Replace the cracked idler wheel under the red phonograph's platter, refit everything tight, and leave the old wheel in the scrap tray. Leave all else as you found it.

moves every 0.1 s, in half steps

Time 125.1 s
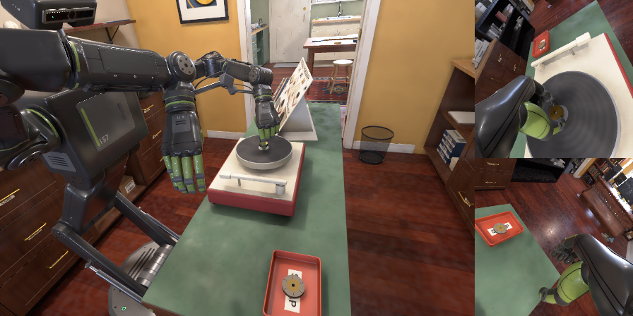C533 R472572352500600500511500401060t515509624i521584625m504584625r487584622l473583611e417504326 L513600431500600500504500600011t517470624i516434625m506455562r490457556l478458551e471550514

L498498500500528502500
Lt498485496
L498498502500500500500
hold
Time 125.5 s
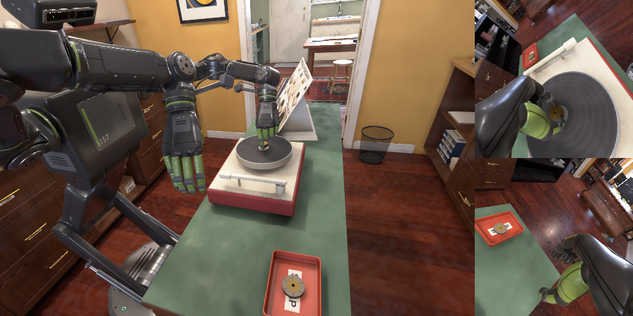C533 R472572352500600500511500401060t515509624i521584625m504584625r487584622l473583611e417504326 L513600431500600499516501599011t516470624i516434625m506455562r490457556l478458551e472551512

L498500500t499487496i502515496
L498500500t500494498i501507498
L498500502502498500500t500501500i500499500
Lt500503500i500498500
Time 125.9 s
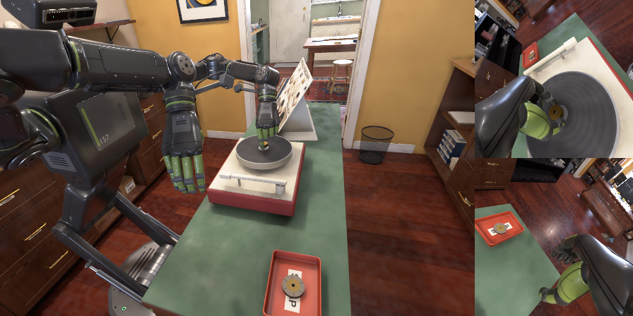C533 R472572352500600500511500401060t515509624i521584625m504584625r487584622l473583611e417504326 L513600431500600500515500599013t516471624i516431625m506455562r490457556l478458551e472551512

L498500500500496500500t500505500i500496500
L498500500500482500500t500515500i500488500m500501504r500501502l500501501
L498500500500462500500t500525500i500473499m500502507r500502506l501502505
L496498499500444500500t499524500i499478500m500501509r500501504l500501503
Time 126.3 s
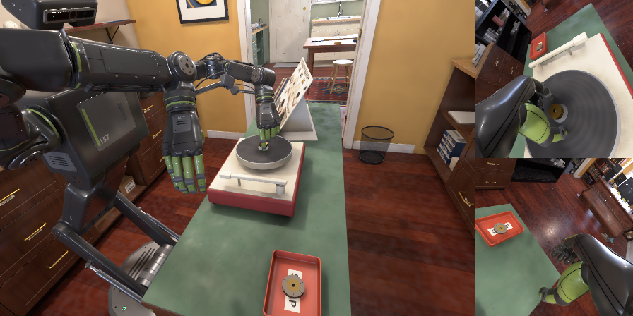C533 R472572352500600500511500401060t515509624i521584625m504584625r487584622l473583611e417504326 L514601432499600500494500600040t516490624i516412625m506457568r490459560l478460554e470551514

R496498499 L494498499500428500500i499487500r500503504l501502505
L496498499500424498500m500499505r500502504l500501504
L496498499500426500500e489480514
L493498503500436500500m500500502
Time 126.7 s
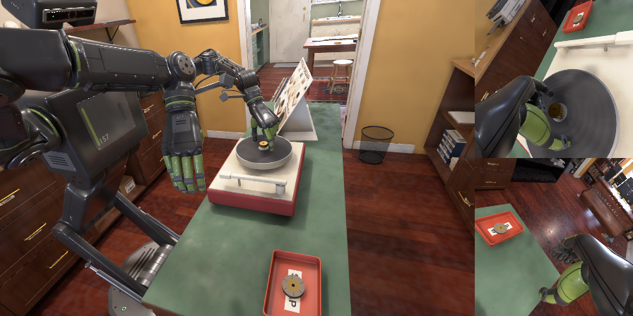C533 R472572352500600500511500401060t515509624i521584625m504584625r487584622l473583611e417504326 L513601432500600500443500582055t515501624i515405626m506456574r490461564l478461558e466547520

L482500521500464500500r500500502l501500501e484510521
L471500533500488500500
L464498528r500499501
R496496499500500500500 L463496513r500499501
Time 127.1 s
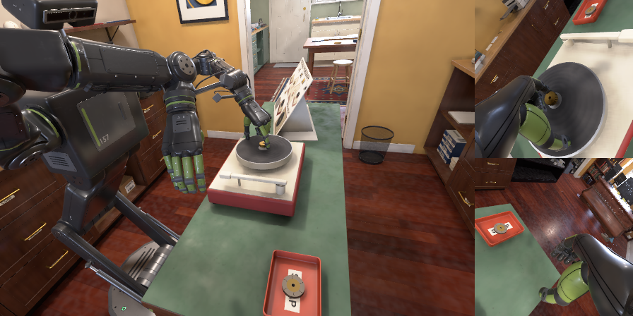C533 R472572352500600500511500401060t515509624i521584625m504584625r487584622l473583611e417504326 L508602437500600500434500575057t515501624i515401625m506456574r490461565l479461559e461548525

L465498504
R496498497 L469498504i501512502
L475498516500500500500i500514503
L486500522i499515502
